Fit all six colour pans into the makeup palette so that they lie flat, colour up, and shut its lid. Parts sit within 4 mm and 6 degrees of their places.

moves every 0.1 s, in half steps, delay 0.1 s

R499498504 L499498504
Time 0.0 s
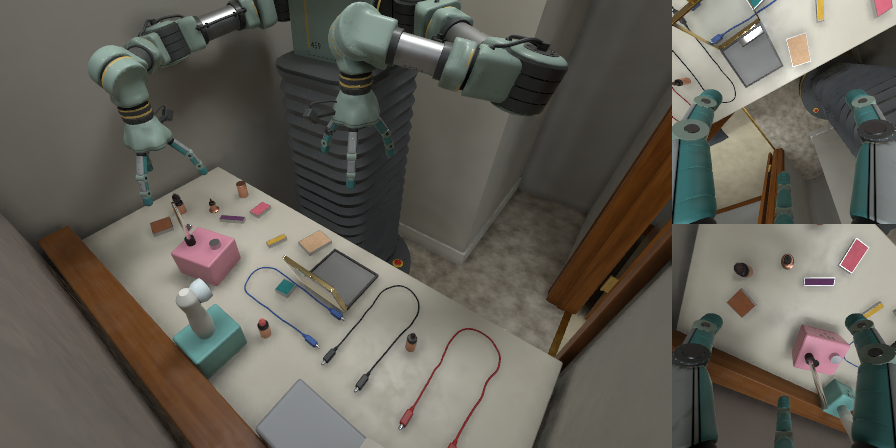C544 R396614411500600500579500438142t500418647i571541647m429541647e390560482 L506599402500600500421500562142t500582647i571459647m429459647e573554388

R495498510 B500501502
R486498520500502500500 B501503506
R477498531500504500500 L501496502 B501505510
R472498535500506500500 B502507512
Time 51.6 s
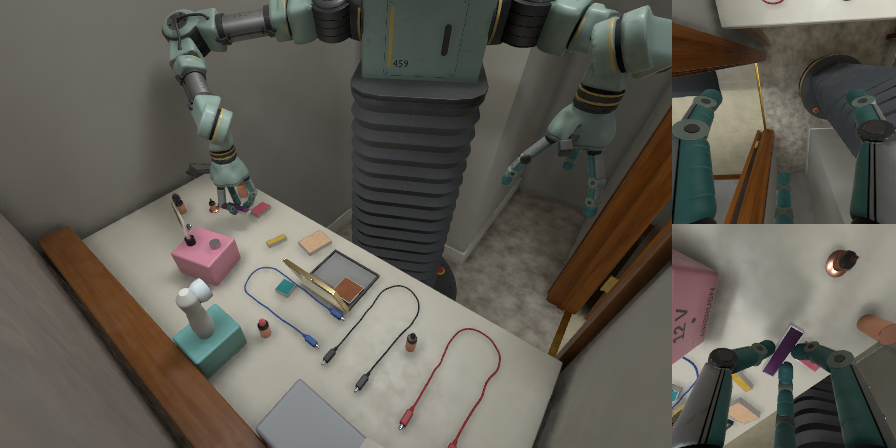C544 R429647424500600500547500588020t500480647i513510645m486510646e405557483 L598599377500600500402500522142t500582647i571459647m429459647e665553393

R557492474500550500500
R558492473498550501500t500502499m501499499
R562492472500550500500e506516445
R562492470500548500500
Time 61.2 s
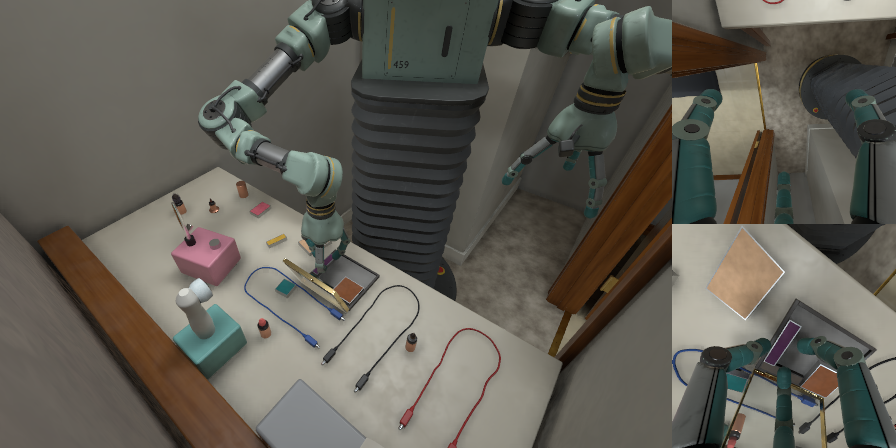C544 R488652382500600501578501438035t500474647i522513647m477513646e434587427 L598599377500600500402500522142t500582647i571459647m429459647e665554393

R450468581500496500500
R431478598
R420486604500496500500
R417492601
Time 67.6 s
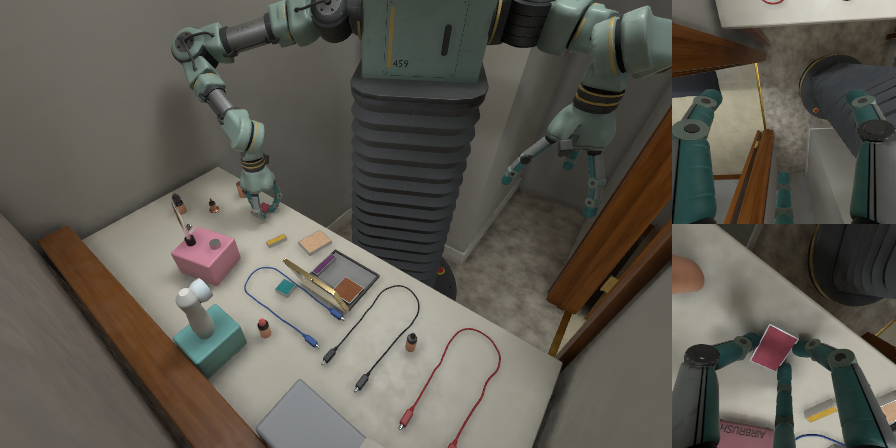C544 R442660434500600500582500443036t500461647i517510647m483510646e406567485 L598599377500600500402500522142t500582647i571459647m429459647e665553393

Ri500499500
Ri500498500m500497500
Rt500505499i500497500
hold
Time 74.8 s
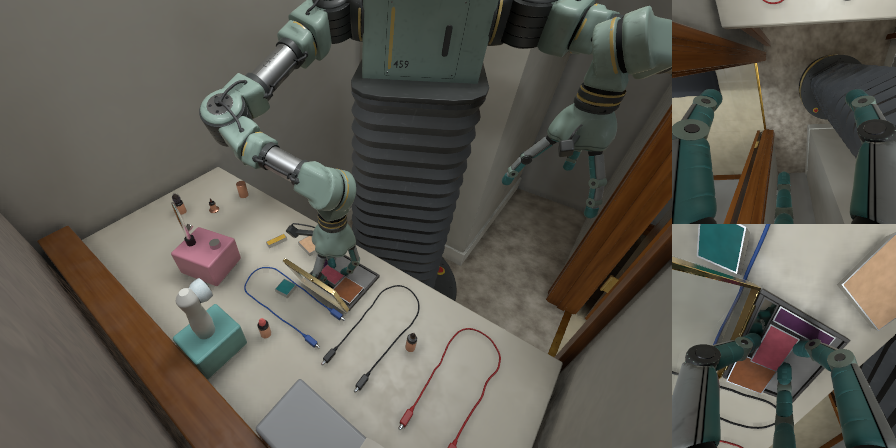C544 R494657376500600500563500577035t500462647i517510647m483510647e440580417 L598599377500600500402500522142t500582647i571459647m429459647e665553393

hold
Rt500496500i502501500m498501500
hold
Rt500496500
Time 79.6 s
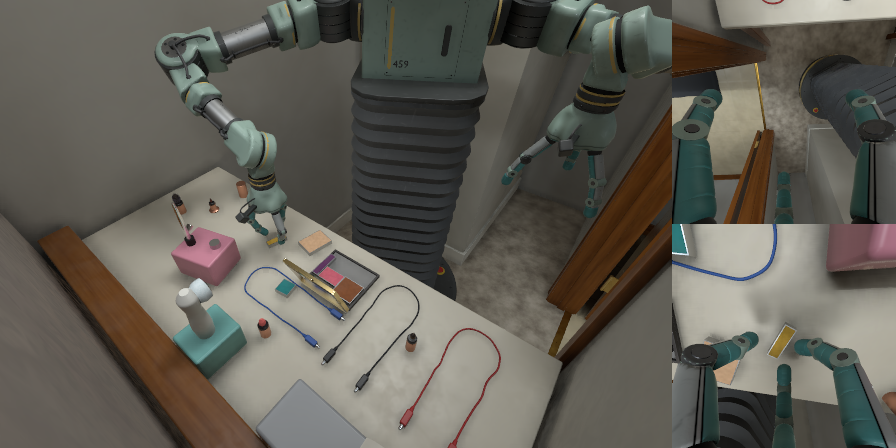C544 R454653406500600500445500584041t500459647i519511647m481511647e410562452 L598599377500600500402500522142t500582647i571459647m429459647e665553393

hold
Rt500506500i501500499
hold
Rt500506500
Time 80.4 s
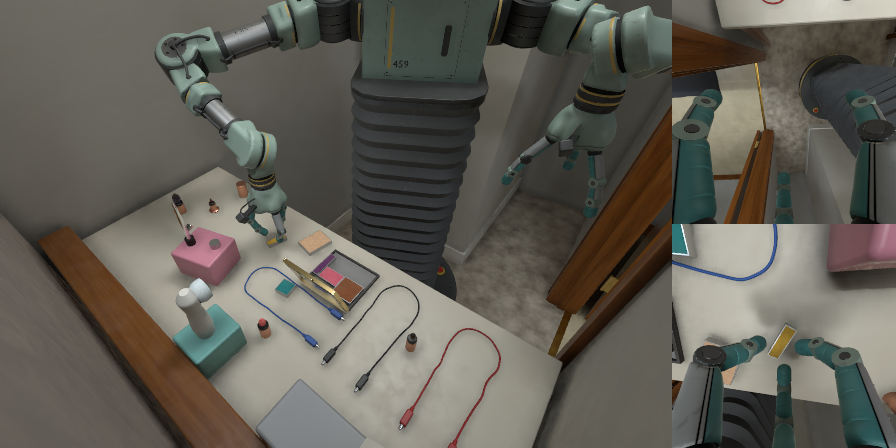C544 R454653406500600500445500584034t500469647i520511646m481511647e410562452 L598599377500600500402500522142t500582647i571459647m429459647e665553393

hold
hold
R500504506e502496493
R501510508
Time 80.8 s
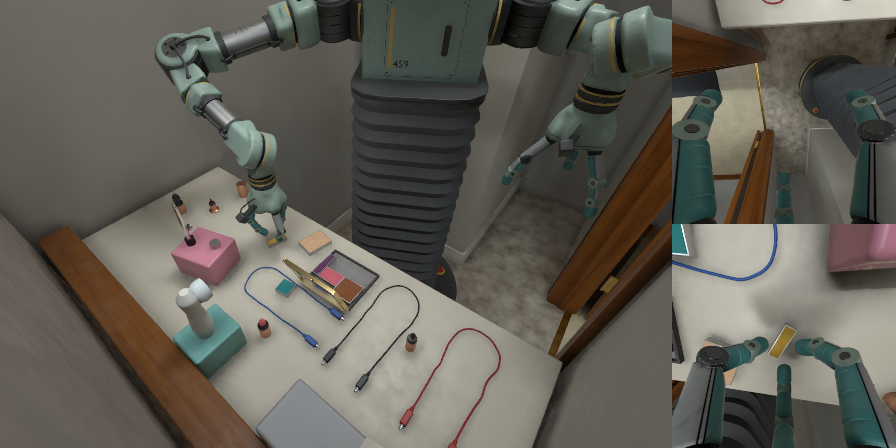C544 R454653406500600500445500584033t500471647i520511646m481511647e410562452 L598599377500600500402500522142t500582647i571459647m429459647e665553393

R499518509
R500524506
R499526504
R501524502
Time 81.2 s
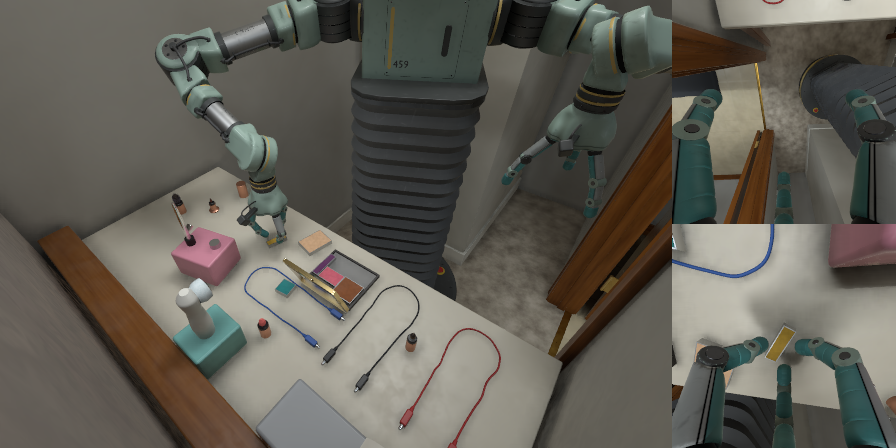C544 R453656407500600500445500584033t500471647i520511646m481511647e411562451 L598599377500600500402500522142t500582647i571459647m429459647e665554393

R501518502
R501512502
R501506502
hold
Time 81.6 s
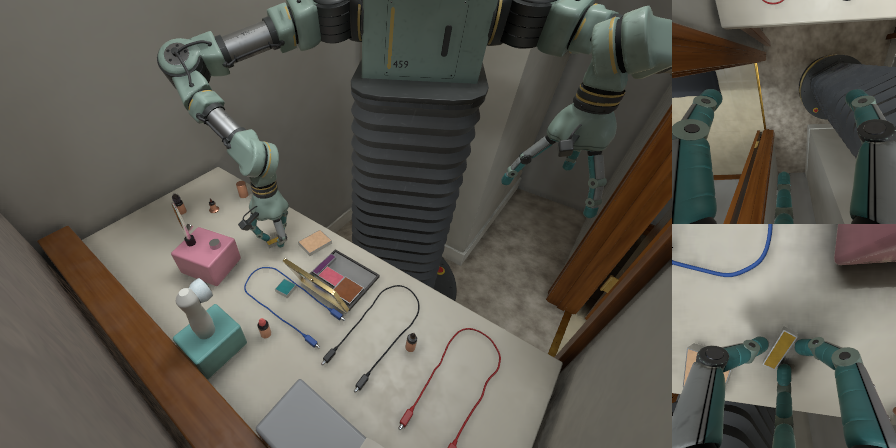C544 R453659407500600500445500584033t500471647i520511646m481511647e411564451 L598599377500600500402500522142t500582647i571459647m429459647e665554393

hold
hold
hold
R501498502
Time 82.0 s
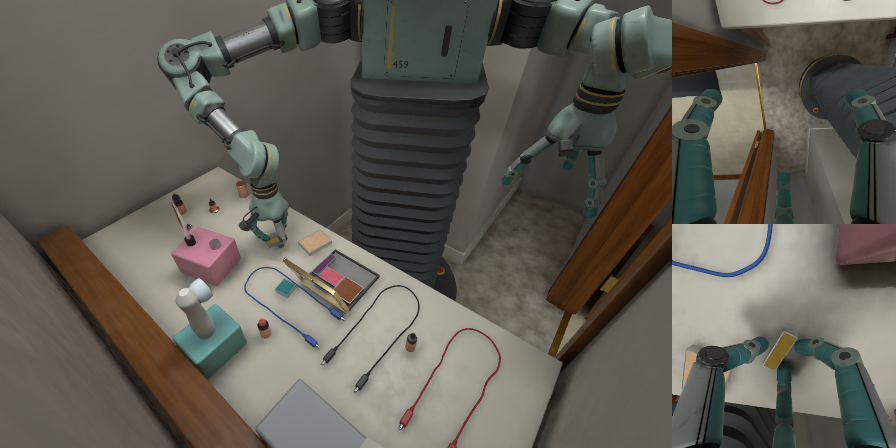C544 R454660407500600500445500584033t500471647i520511646m481511647e411565451 L598599377500600500402500522142t500582647i571459647m429459647e665554393

hold
R501500502
hold
hold
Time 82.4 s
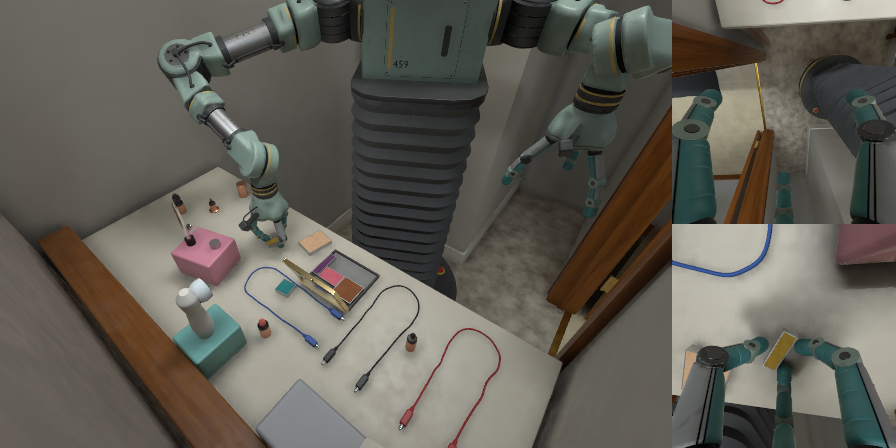C544 R454660407500600500445500584033t500471647i520511646m481511647e411565451 L598599377500600500402500522142t500582647i571459647m429459647e665554393

hold
Rt500502501m499500500
Rm498500500
hold
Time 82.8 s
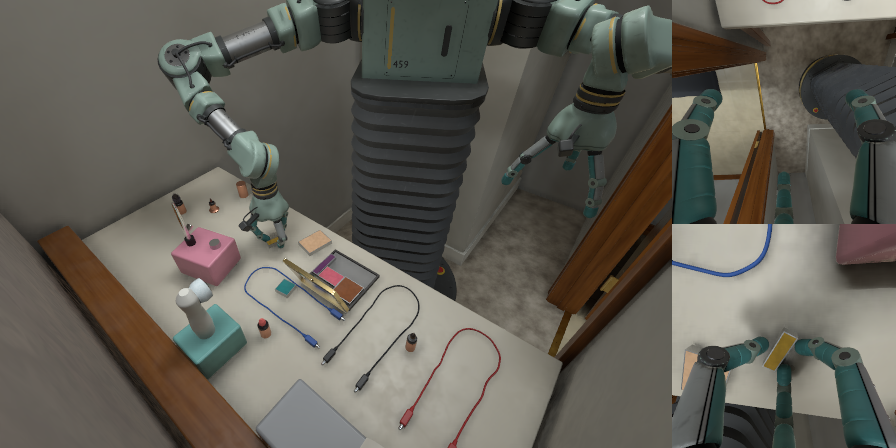C544 R454660407500600500445500584033t500472647i520511646m481511647e411565451 L598599377500600500402500522142t500582647i571459647m429459647e665554393

Rt500502500m500500499
Rt500502500
hold
hold
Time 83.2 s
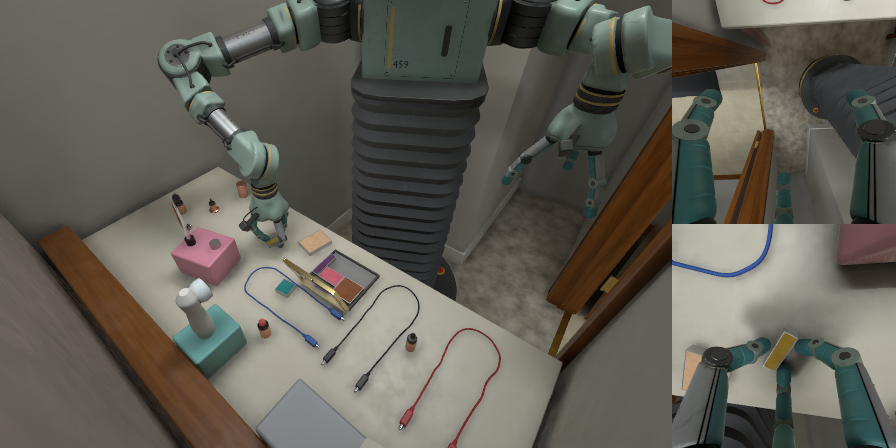C544 R454660407500600500445500584032t500474648i520511646m480511646e411565451 L598599377500600500402500522142t500582647i571459647m429459647e665554393

hold
hold
R499496503
R499492503
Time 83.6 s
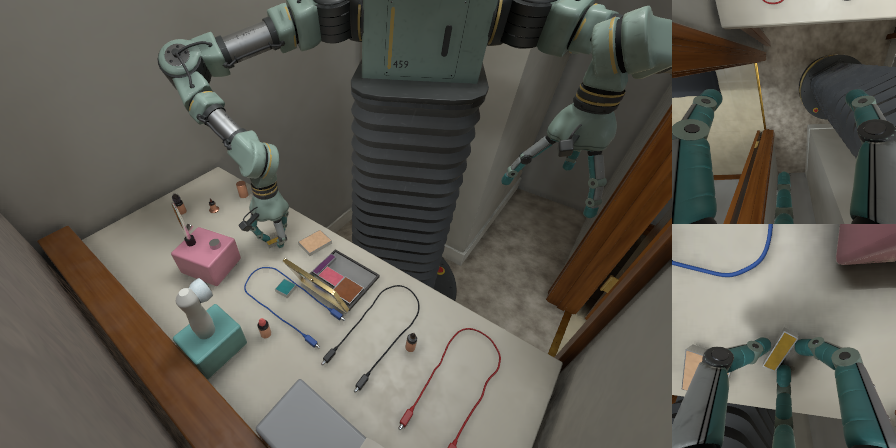C544 R454660407500600500445500584031t500474648i520511646m480511646e411565451 L598599377500600500402500522142t500582647i571459647m429459647e665554393

R501488502t500501500
R501484502
R501482502
R501480502
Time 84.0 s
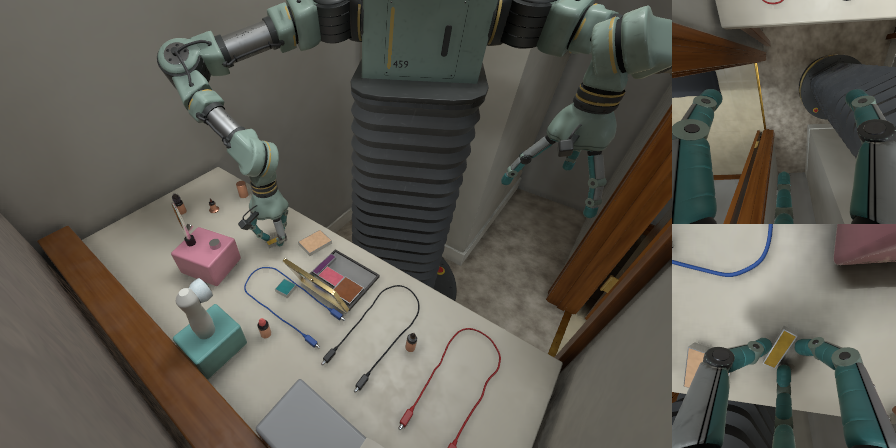C544 R453659407500600500445500583031t500475648i520511646m480511646e411564451 L598599377500600500402500522142t500582647i571459647m429459647e665554393

R501482502
R501486502
hold
R501494502
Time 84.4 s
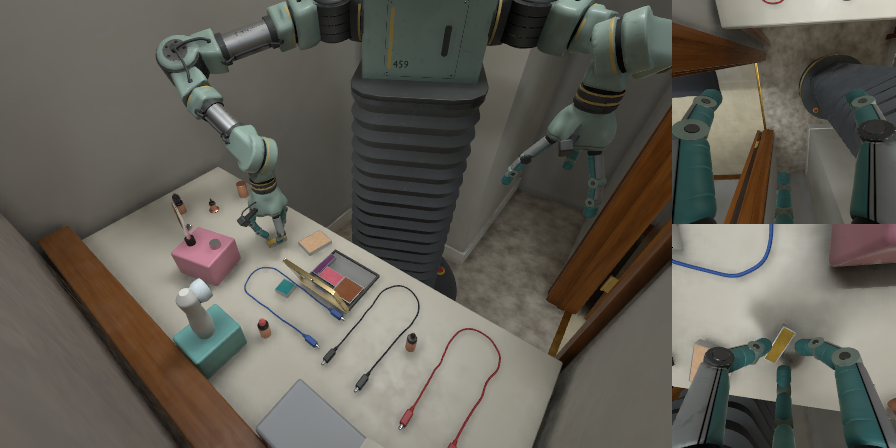C544 R453656407500600500445500584031t500475648i520511646m480511646e411563452 L598599377500600500402500522142t500582647i571459647m429459647e665554393

hold
hold
hold
R501502502
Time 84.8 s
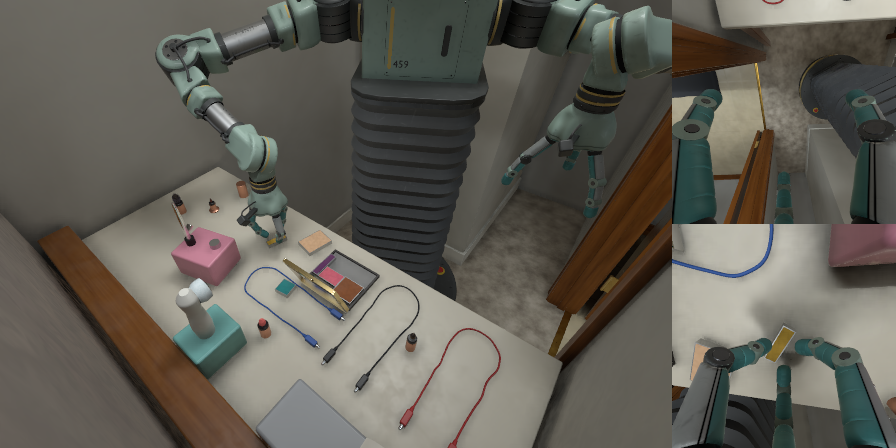C544 R453656407500600500445500584031t500475648i520511646m480511646e411563452 L598599377500600500402500522142t500582647i571459647m429459647e665554393

R501506502
R501510502
R503512501500498500500
R503514501
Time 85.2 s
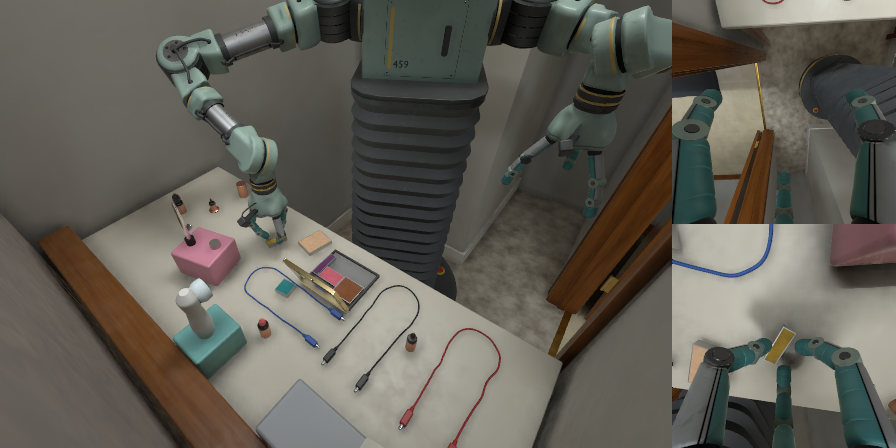C544 R453657407500600500445500584031t500475648i520511646m480511646e411563451 L598599377500600500402500522142t500582647i571459647m429459647e665554393

R503514501
hold
hold
hold
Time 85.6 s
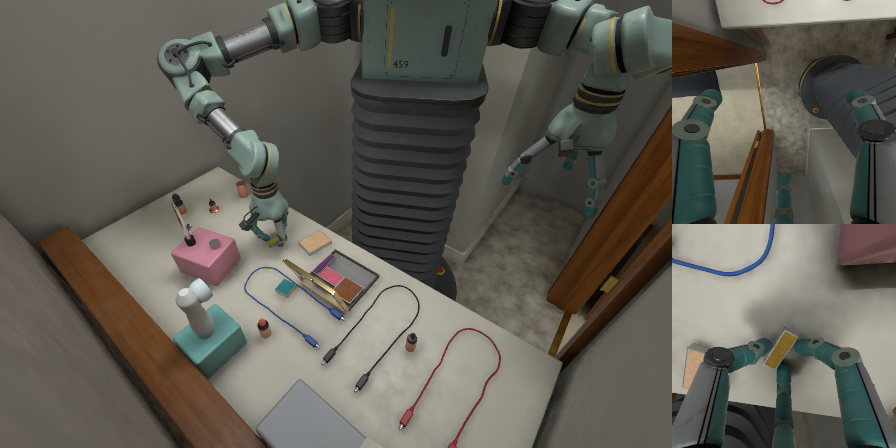C544 R454659407500600500444500583031t500475648i520511646m480511646e411565451 L598599377500600500402500522142t500582647i571459647m429459647e665554393

hold
hold
R499498503
hold
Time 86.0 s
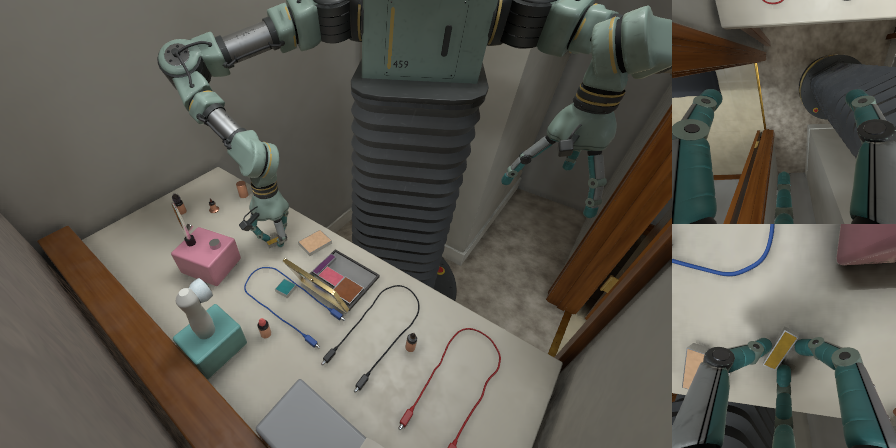C544 R454660407500600500444500583031t500475648i520511646m480511646e411565451 L598599377500600500402500522142t500582647i571459647m429459647e665554393

hold
R501498502
hold
hold
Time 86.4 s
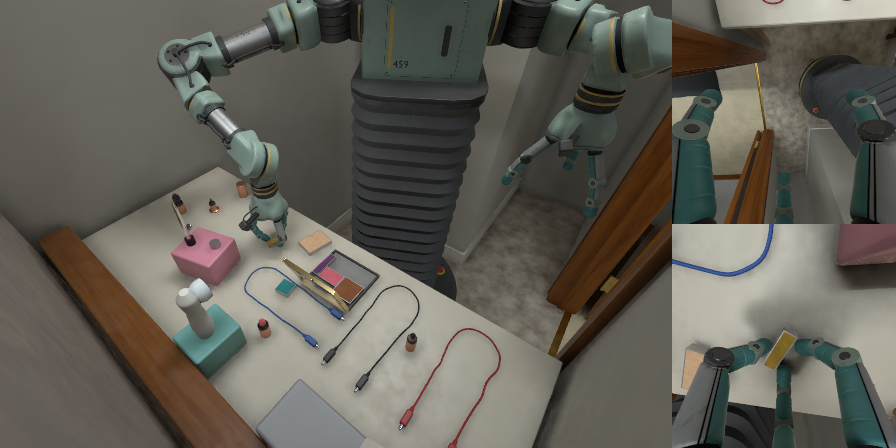C544 R453660407500600500444500583031t500475648i520511646m480511646e411565451 L598599377500600500402500522142t500582647i571459647m429459647e665554393

Rt500502500
hold
Rt500502500
Rt500503500
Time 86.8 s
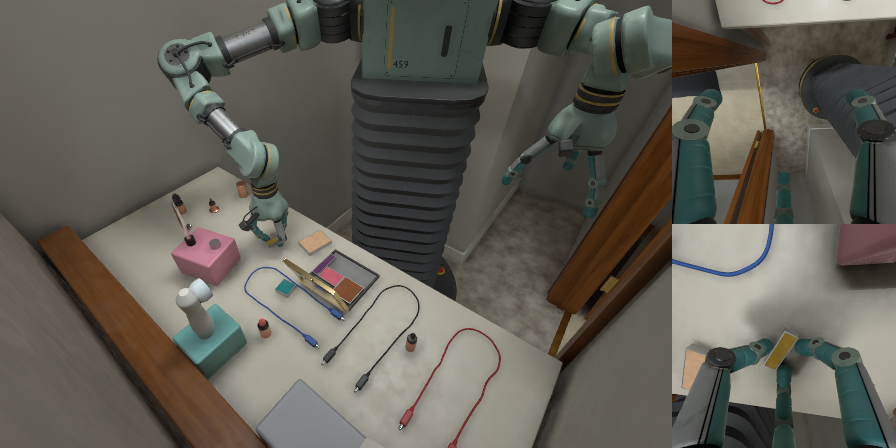C544 R454660407500600500444500583030t500477648i520511646m480511646e411565451 L598599377500600500402500522142t500582647i571459647m429459647e665554393

Rt500503500
Rt500503499
Rt500504499
Rt500504499
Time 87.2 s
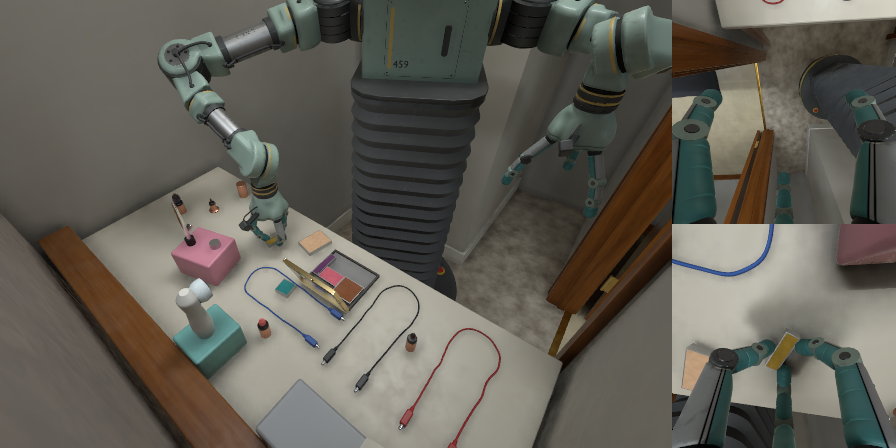C544 R454660407500600500444500583028t500480648i520512646m480512646e411565451 L598599377500600500402500522142t500582647i571459647m429459647e665554393

hold
Ri499499500m501498500
Rt500503499i499498500
hold
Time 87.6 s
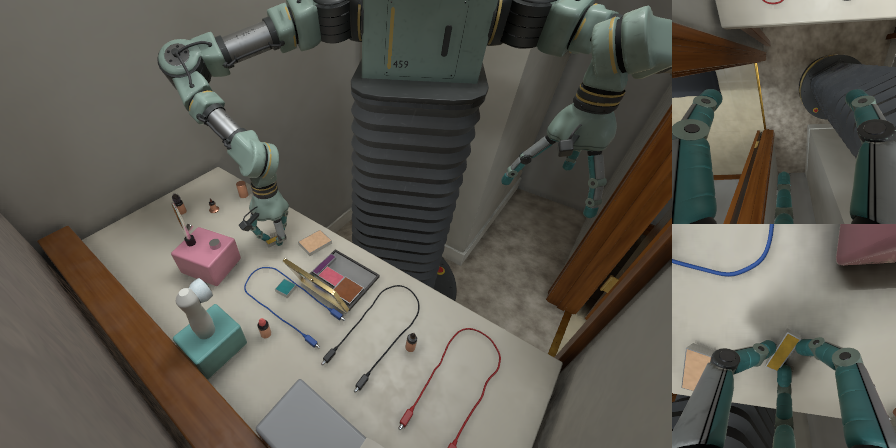C544 R454660407500600500444500583027t500481647i520512646m480512646e411565451 L598599377500600500402500522142t500582647i571459647m429459647e665554393

Ri500497500m500497500
Rt500503500
hold
R502494499
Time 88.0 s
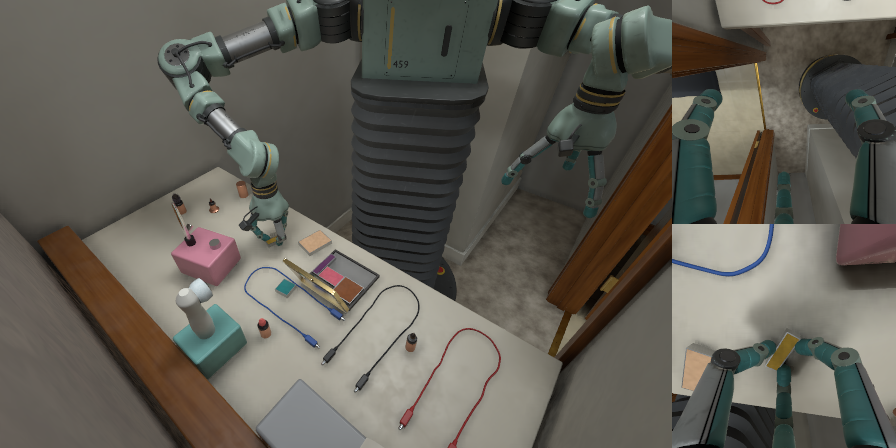C544 R454660407500600500444500583027t500481648i520511647m480511647e411565451 L598599377500600500402500522142t500582647i571459647m429459647e665554393

R502490499
R502486499
R501484502
R501482502
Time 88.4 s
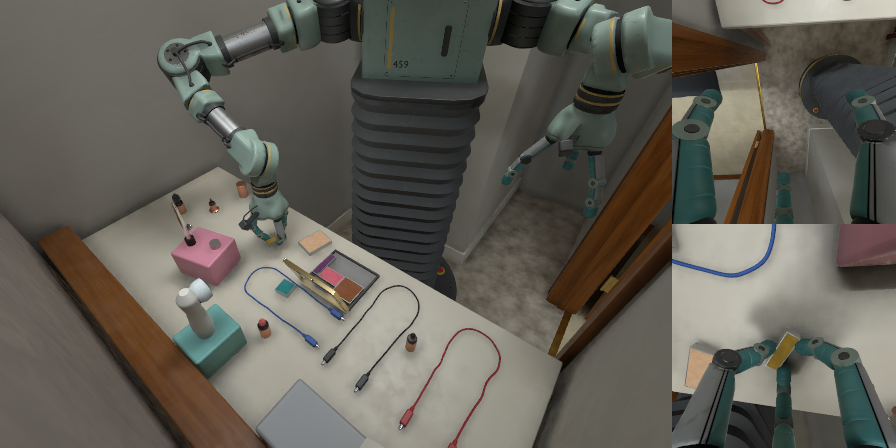C544 R454658407500600500444500583027t500481649i520511647m480511647e411564451 L598599377500600500402500522142t500582647i571459647m429459647e665554393

R501482502
R501484502
hold
hold
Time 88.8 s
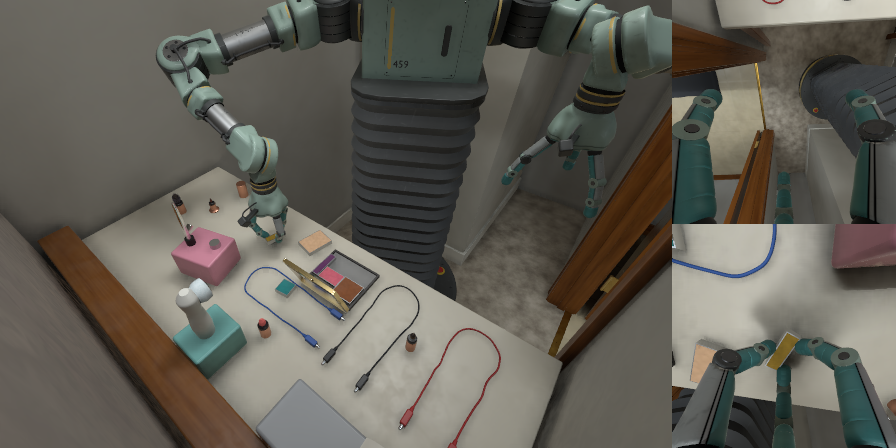C544 R454656407500600500444500583027t500481649i520511647m480511647e411563451 L598599377500600500402500522142t500582647i571459647m429459647e665554393

R501496502
hold
hold
R504496501500506500500
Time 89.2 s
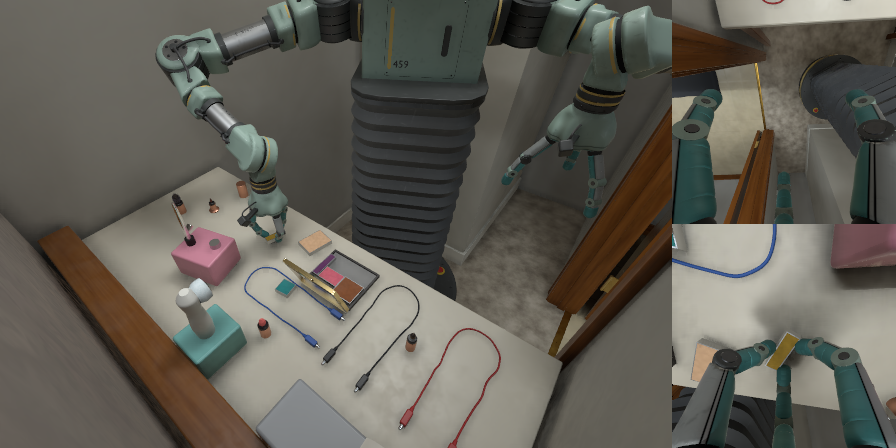C544 R454656407500600500444500583027t500481649i520511647m480511647e411563451 L598599377500600500402500522142t500582647i571459647m429459647e665554393

R511496500500514500500
R518496498500522500500
R524496496500530500500
R527496493500534500500
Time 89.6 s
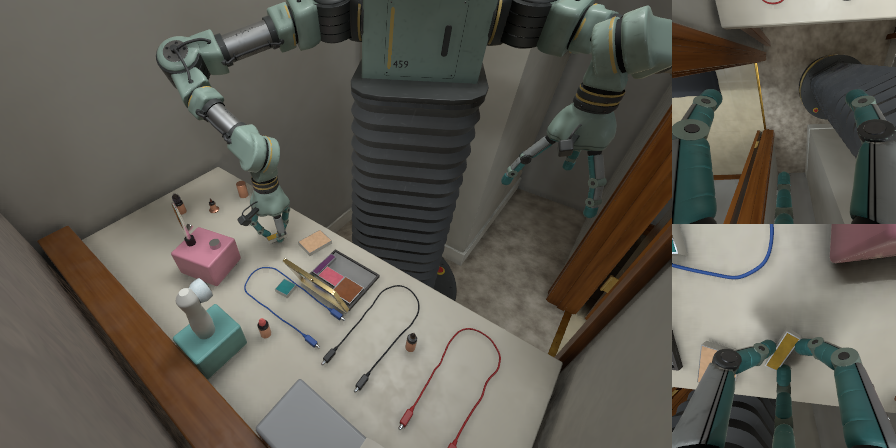C544 R455656407500600500451500587027t500481649i520511647m480511647e411563451 L598599377500600500402500522142t500582647i571459647m429459647e665554393

R529494492500536500500
R531494491500538500500
R530494494500538500500
R526494495500532500500
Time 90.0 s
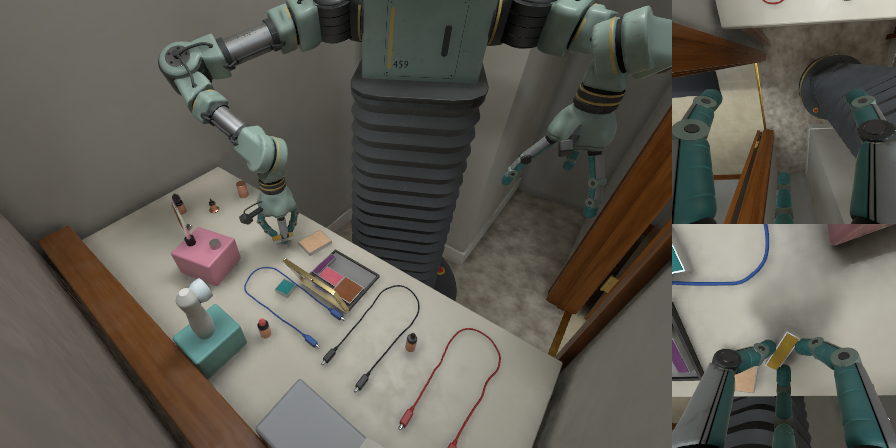C544 R460655405500600500469500595027t500481649i520511647m480511647e413565448 L598599377500600500402500522142t500582647i571459647m429459647e665554393

R520494495498526501500
R512494498
hold
hold
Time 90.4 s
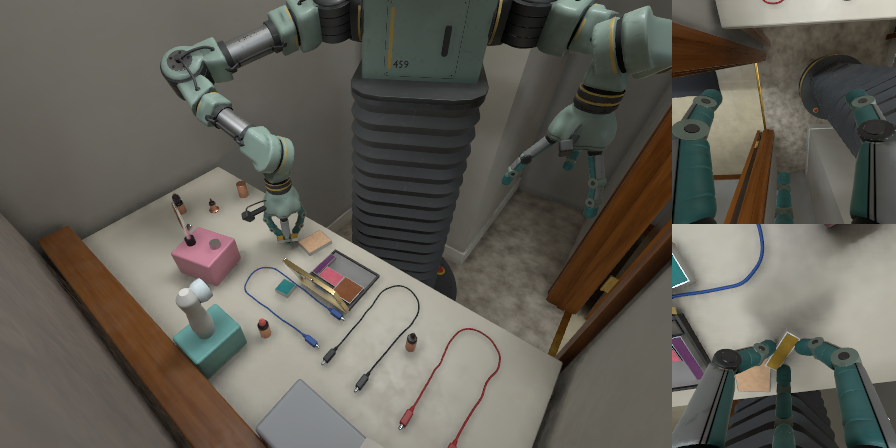C544 R463655404500600500482500598027t500481649i520511647m480511647e414567446 L598599377500600500402500522142t500582647i571459647m429459647e665554393

hold
hold
R512496498500508500500
R525492493500516500500
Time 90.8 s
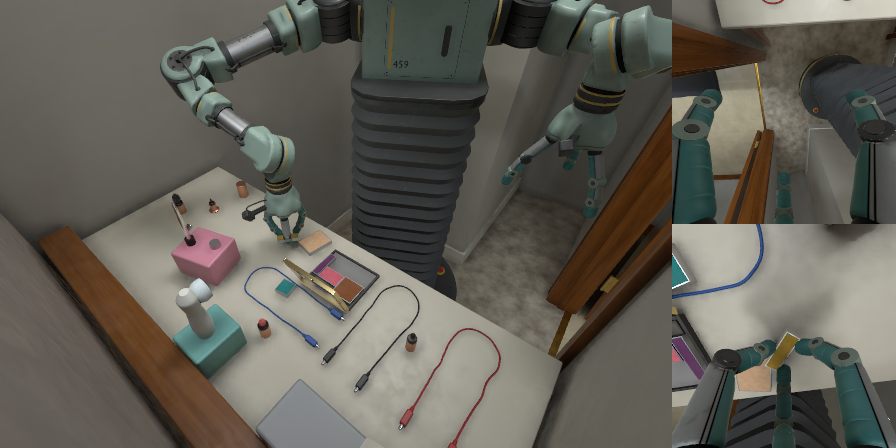C544 R463655404500600500483500599027t500481649i520511647m480511647e414567446 L598599377500600500402500522142t500582647i571459647m429459647e665554393

R544488487500528500500
R558486484500538500500
R565486481500544500500e534516446
R569486478500548500500
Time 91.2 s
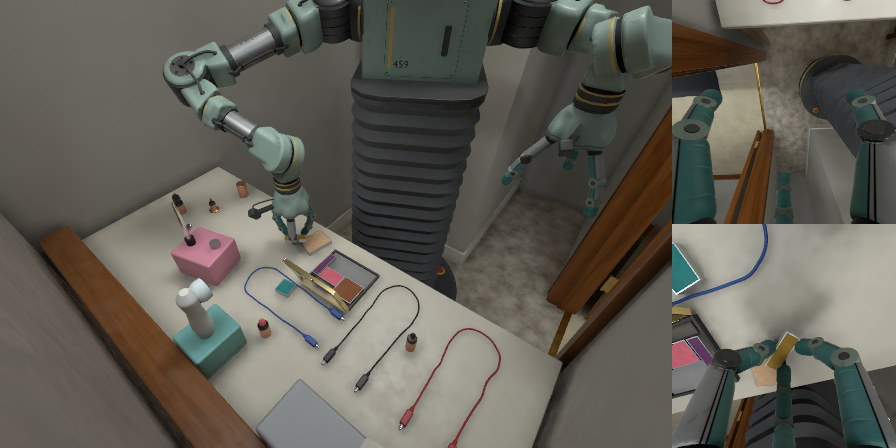C544 R469653402500600500498500600027t500481649i520511647m480511647e416569442 L598599377500600500402500522142t500582647i571459647m429459647e665554393

R569490478500548500500
R568492476500548500500
R565496475500546500500
R564496476500546500500
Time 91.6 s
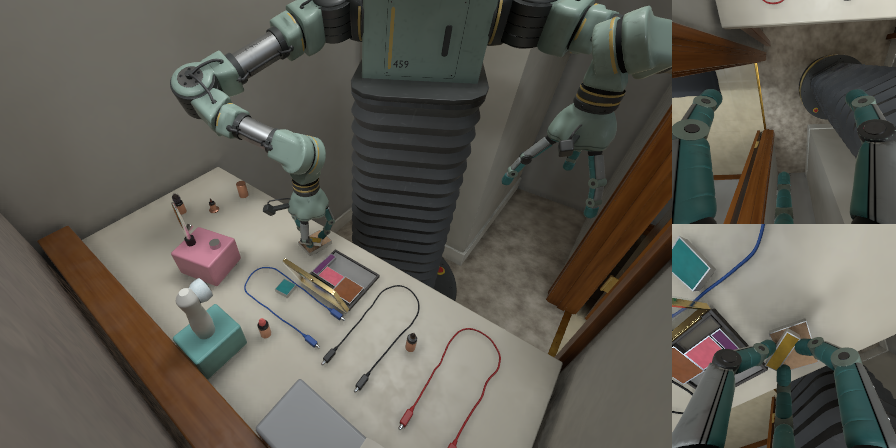C544 R480652398500600500524500597027t500481649i520511647m480511647e422572434 L598599377500600500402500522142t500582647i571459647m429459647e665553393

R561498474500542500500
R561498474500540500500
R560502473500540500500
R558504473500538500500
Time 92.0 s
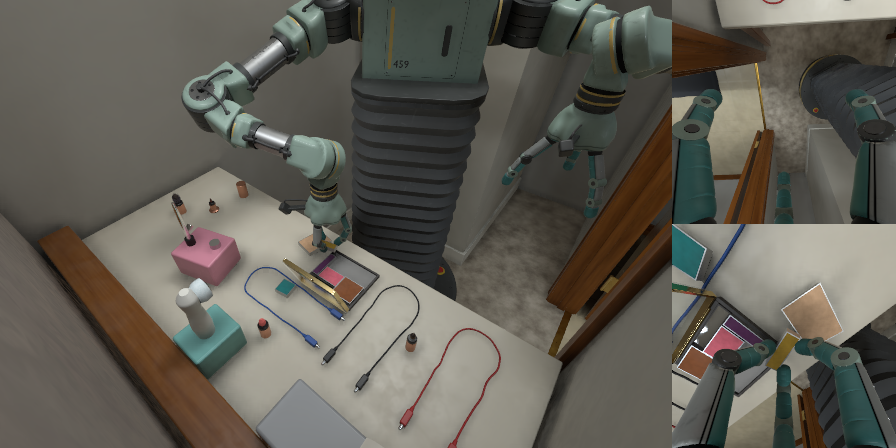C544 R490652393500600500546500589027t500481649i520511647m480511647e429576426 L598599377500600500402500522142t500582647i571459647m429459647e665553393

R549504476498534501500
R538504480498526501500
R524502490
R511500496499508498500
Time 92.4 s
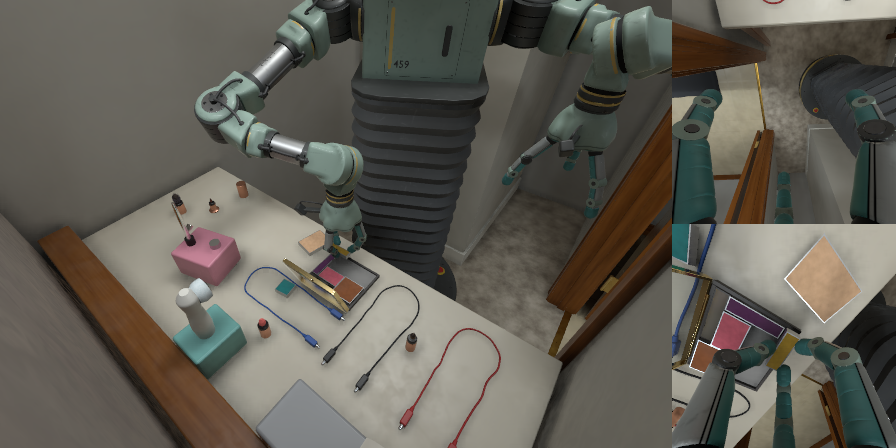C544 R498653389499600500561500579027t500481649i520511647m480511647e436580421 L598599377500600500402500522142t500582647i571459647m429459647e665553393

hold
hold
R499498503500500500500
hold
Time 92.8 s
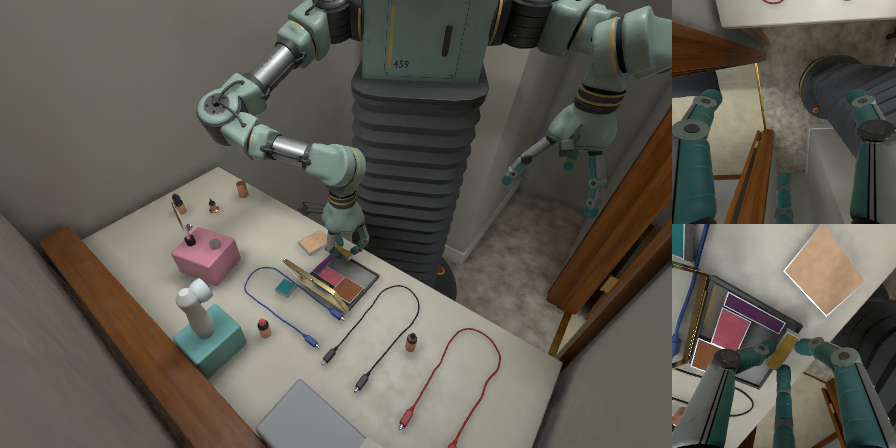C544 R499653389500600500563500578027t500481649i520511647m480511647e437581420 L598599377500600500402500522142t500582647i571459647m429459647e665553393

R499500503
R499506503
R499510503
R499514503
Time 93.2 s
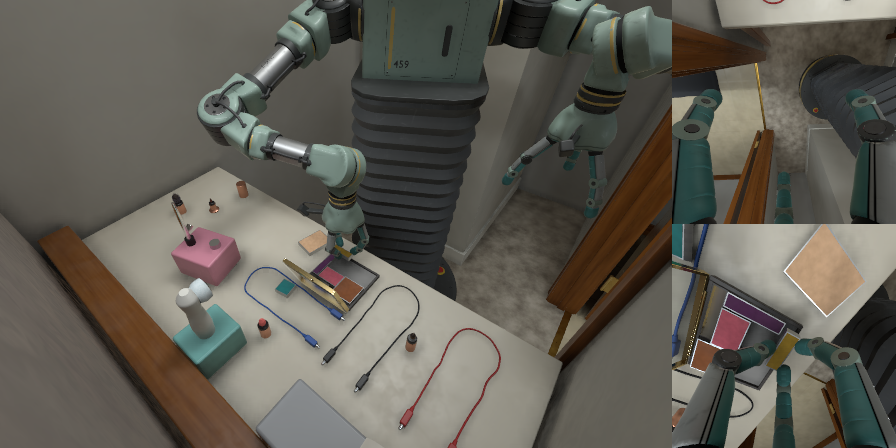C544 R499654389500600500563500578027t500481649i520511647m480511647e437581420 L598599377500600500402500522142t500582647i571459647m429459647e665553393

R499514503
R499512503
R499510503500498500500
hold
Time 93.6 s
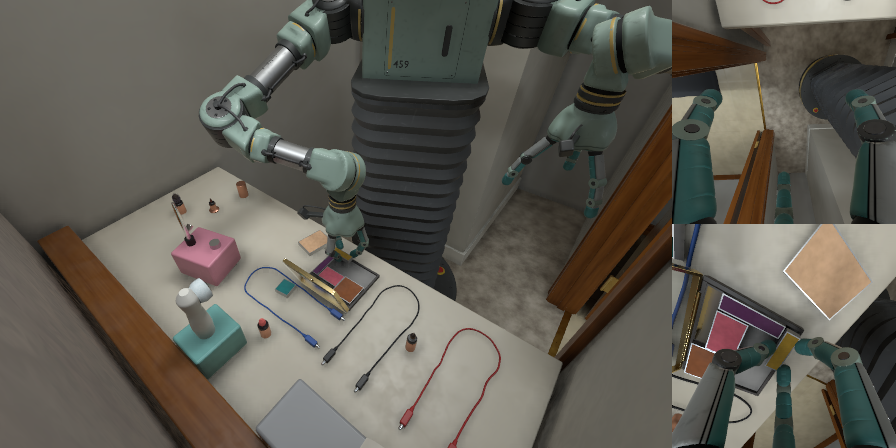C544 R499656389500600500563500578027t500481649i520511647m480511647e438583421 L598599377500600500402500522142t500582647i571459647m429459647e665553393

hold
hold
hold
hold
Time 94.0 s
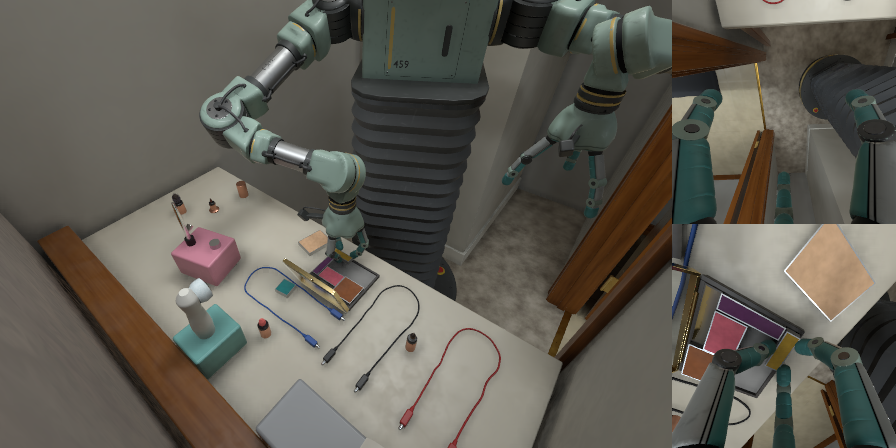C544 R499657389500600500562500578027t500481649i520511647m480511647e438583421 L598599377500600500402500522142t500582647i571459647m429459647e665553393

hold
R498498501
hold
R497500499
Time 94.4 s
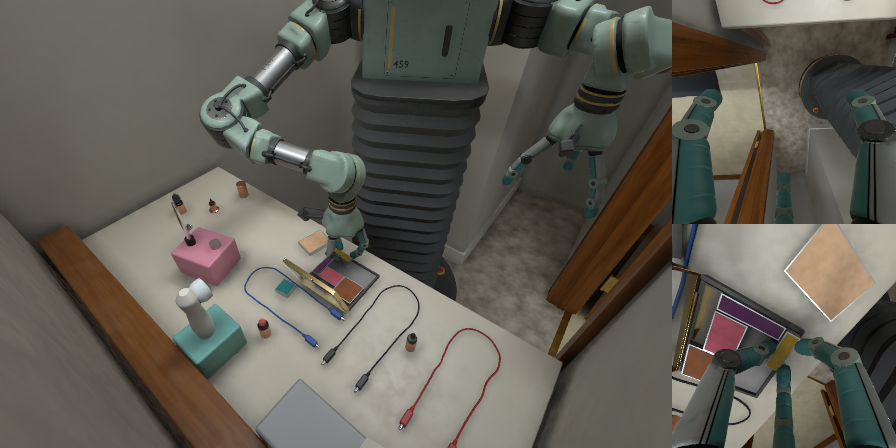C544 R499657389500600500562500578027t500481649i520511647m480511647e438583421 L598599377500600500402500522142t500582647i571459647m429459647e665553393

R498500501
hold
R499500503
hold
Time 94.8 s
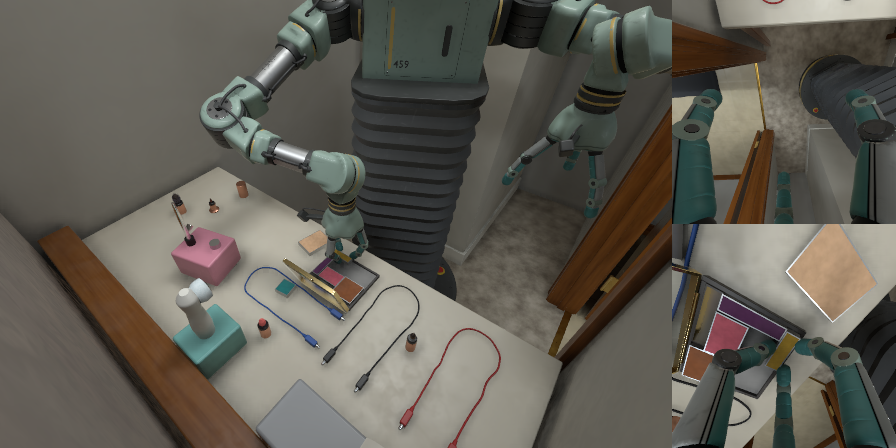C544 R498657389500600500562500578027t500481649i520511647m480511647e438583421 L598599377500600500402500522142t500582647i571459647m429459647e665553393

hold
hold
hold
R499498503
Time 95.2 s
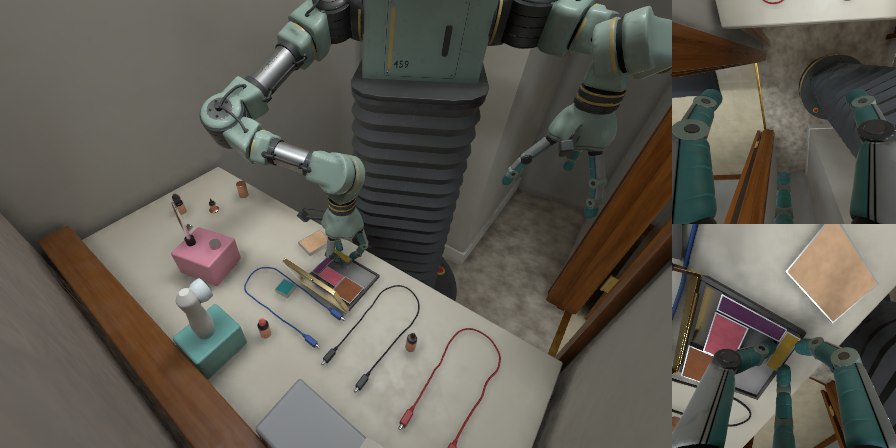C544 R498658389500600500562500578027t500481649i520511647m480511647e438584421 L598599377500600500402500522142t500582647i571459647m429459647e665553393

hold
hold
hold
R498498505
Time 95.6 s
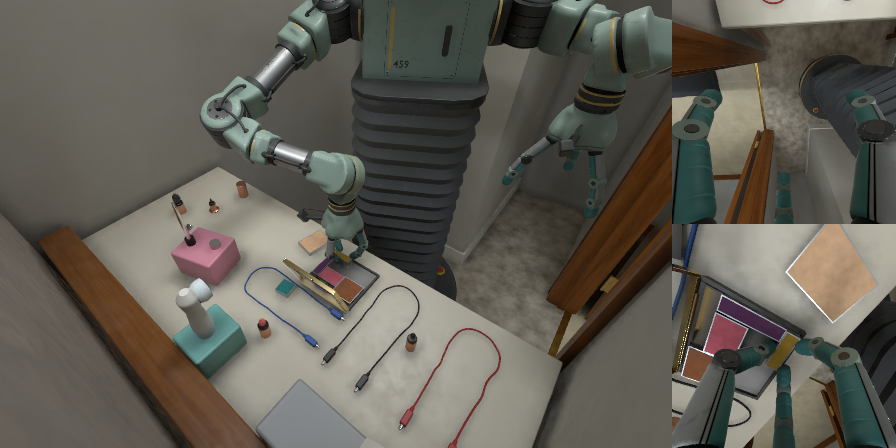C544 R498658389500600500562500578027t500481649i520511647m480511647e438584421 L598599377500600500402500522142t500582647i571459647m429459647e665553393

hold
hold
hold
Rt500498500i502501500m499501500
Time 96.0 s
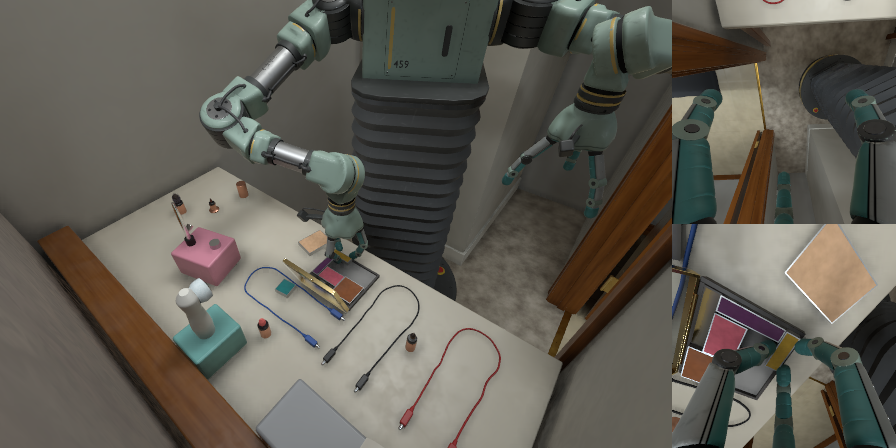C544 R498658389500600500562500578027t500481649i520511647m480511647e438584421 L598599377500600500402500522142t500582647i571459647m429459647e665553393

hold
hold
Rt500498500m498501500
hold
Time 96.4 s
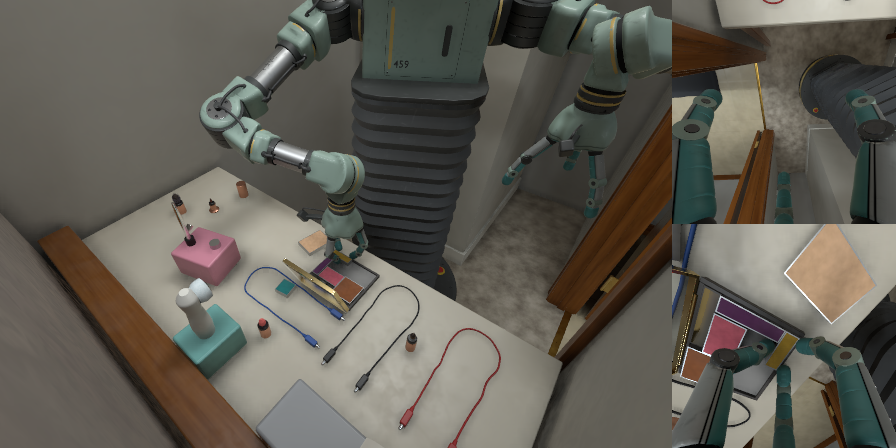C544 R498658389500600500562500578030t500479649i521512647m479512647e437584421 L598599377500600500402500522142t500582647i571459647m429459647e665553393

Rm498501500
Rt500498500
hold
Rt500498499
